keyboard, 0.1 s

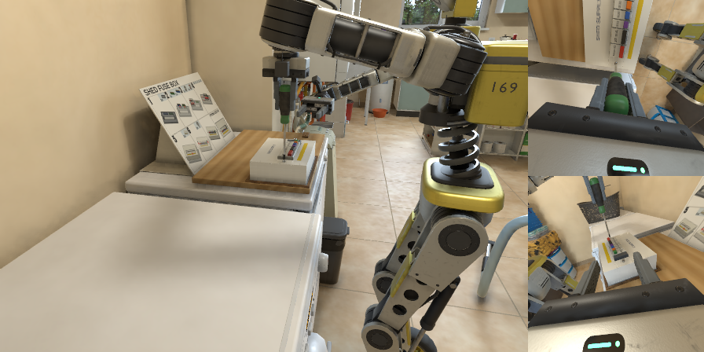R 151 279 1190, -44 14 -89, -90 0 44, 60. L 54 191 918, 0 100 0, 95 0 -33, 29. Base. Camera 1277, 0 39 92, 100 1 0

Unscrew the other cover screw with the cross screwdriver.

L> s1 e11 x10
